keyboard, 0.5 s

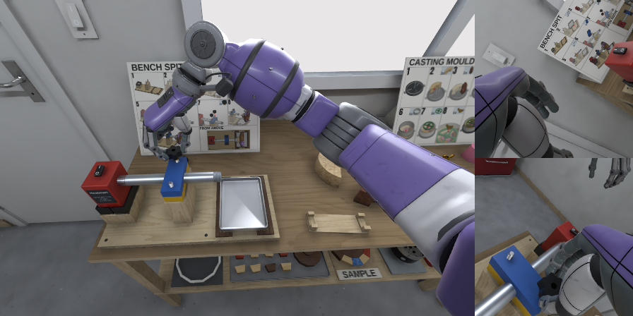R -142 301 321, -1 100 0, -92 -1 -39, 26, tips 15 28 124, 24 68 125, 6 69 125, -10 43 55. L -463 239 197, -23 91 35, -35 26 -90, 53, tips 15 -13 124, 21 -81 126, 4 -81 125, -12 -81 122. Base. Head -22 45. Camera 492, 0 71 70, 100 0 0

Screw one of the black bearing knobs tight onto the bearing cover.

R> f10 x15
